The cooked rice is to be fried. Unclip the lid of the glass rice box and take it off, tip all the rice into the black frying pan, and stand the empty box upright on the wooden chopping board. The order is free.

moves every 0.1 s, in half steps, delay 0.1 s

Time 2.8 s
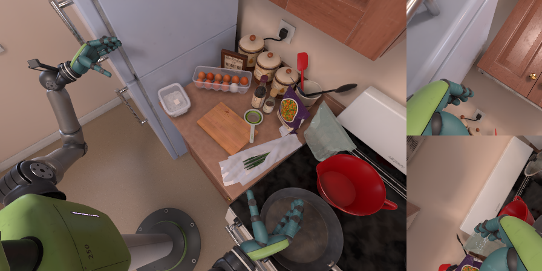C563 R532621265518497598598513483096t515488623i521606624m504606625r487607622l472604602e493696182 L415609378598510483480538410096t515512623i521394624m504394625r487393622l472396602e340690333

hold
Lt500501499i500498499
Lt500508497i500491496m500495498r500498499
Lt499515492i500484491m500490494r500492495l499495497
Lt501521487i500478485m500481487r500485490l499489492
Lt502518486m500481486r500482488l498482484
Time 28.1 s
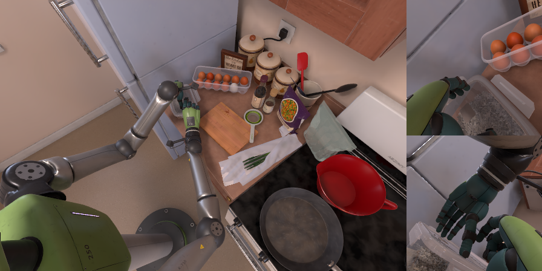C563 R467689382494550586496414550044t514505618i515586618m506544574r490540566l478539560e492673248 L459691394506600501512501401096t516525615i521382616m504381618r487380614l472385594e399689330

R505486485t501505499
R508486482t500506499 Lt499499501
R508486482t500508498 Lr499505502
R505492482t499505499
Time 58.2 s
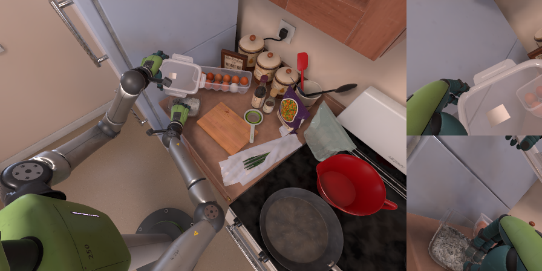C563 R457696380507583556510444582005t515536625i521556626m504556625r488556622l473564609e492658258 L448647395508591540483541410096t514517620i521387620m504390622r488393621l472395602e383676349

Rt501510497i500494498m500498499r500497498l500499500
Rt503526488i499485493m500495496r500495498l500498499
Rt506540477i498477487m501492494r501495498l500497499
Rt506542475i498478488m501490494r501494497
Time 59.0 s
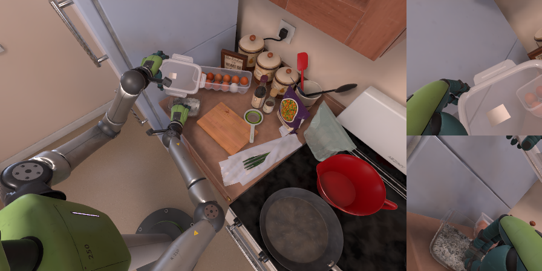C563 R457696380507583555510445583000t515541624i521554625m505554625r487555622l472562609e492657258 L448647395508591540483541410096t515517620i521386620m504390623r488393621l472395602e383676349

hold
hold
hold
hold
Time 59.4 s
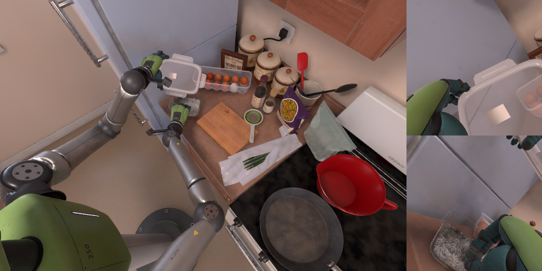C563 R457696380507583555510445583000t515541624i520554625m505554625r487554622l472562609e492657258 L448647395508591540483541410096t514517620i522387620m504390623r488393621l472395602e383676349

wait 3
R503498500
R503496500
hold
hold
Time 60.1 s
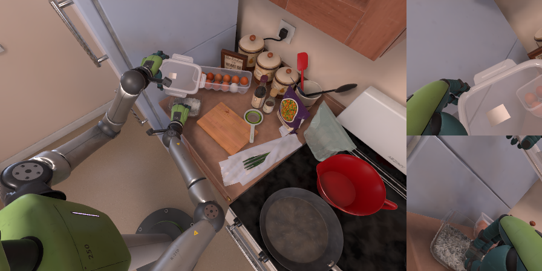C563 R457696380507583555510445583000t515540624i520554625m505553625r487554622l472561609e492657258 L448647395508591540483541410096t514517620i522387620m504390623r488393621l472395602e383676349

hold
R499482496
R499468493
R498460491
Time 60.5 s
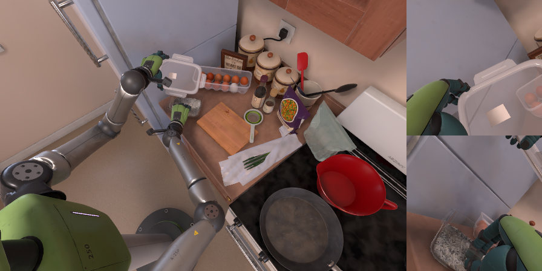C563 R457695380507583555510445583000t515540624i520554625m505553624r487553622l472561609e492657258 L448647395508591540483541410096t514517620i522387620m504390623r488393621l472395602e383676349

R498462491
R498458491
R499460493e513478499
R500474494e507484499
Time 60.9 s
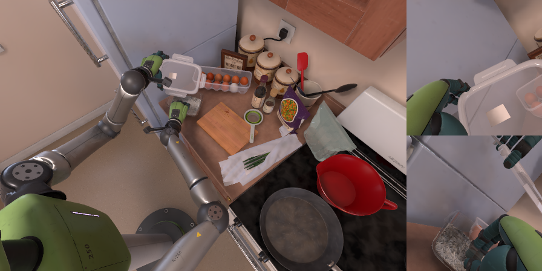C563 R457688378507583555510445583000t516540624i520554625m505553624r487552621l472561609e495653258 L448647395508591540483541410096t514517620i522387620m504390623r488393621l472395602e383676349

R500490497t504539477i499476488l500499500e503496500
Re500502500
hold
R502494493504502499500
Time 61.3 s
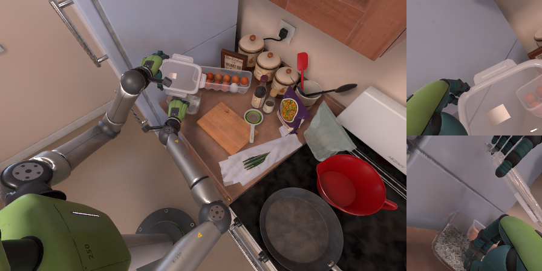C563 R457685377507583555510445583000t516540624i521554625m505553624r487552621l472560609e496650258 L448647395508591540483541410096t514517620i522387620m504390623r488393621l472395602e383676349

R525488462503508497500
R550484430502514496500e554498450
R564482415500516497500e562494438
R563482414502516499500e558496433
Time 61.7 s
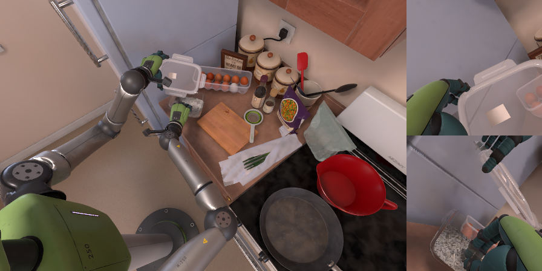C563 R462683369511583555514444582000t516540624i522554625m505553624r487553621l472560609e502651252 L448647395508591540483541410096t514517620i522387620m504390623r488393621l472395602e383676349

R561480412502516499500e554496431 Lt501493501i498513504m500502500
R560480413500516497500e549494431
R563482414499516496500e545492429 L500506500498498501500
R561482415500516497500e540490428 L500518500496498501500
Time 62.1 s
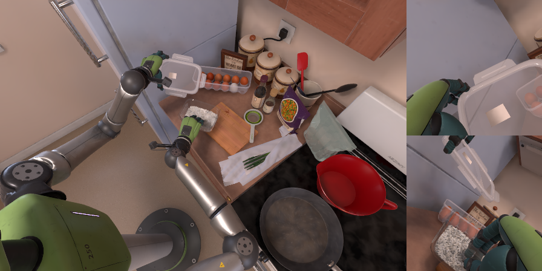C563 R476680350517583552524445580000t516540624i522554625m505553624r487552621l472560609e514650237 L448647395508591540483541410096t515517620i521387620m504390623r488393621l472395602e383676349

R563480414500518497500e538490425 L500534503492500499500e490510495
R563480414502518496500e534488423 L501548504487500501500
R563480414502516496500e531486420 L500562506484498503500
R563480414499516496500e527486418 L501568504484498503500
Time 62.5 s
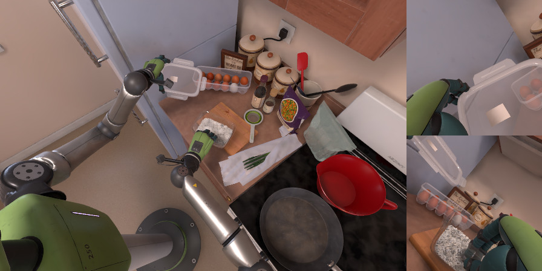C563 R489677331525584549533445577000t516540624i522554625m505553624r487552621l472560609e522648220 L448654395507594534483535408096t515517620i521387620m504390622r488393621l472395602e381679347

R563480411499518496500e521484415 L500572506483498502500t499493502i500513505
R563480411500518497500e517482413 L499574508481498503500
R563482414500516497500t503539477m499490495l500499500e512482410 L501572507481500503500
R563482414499516496500e506482410 L501572507483500502500
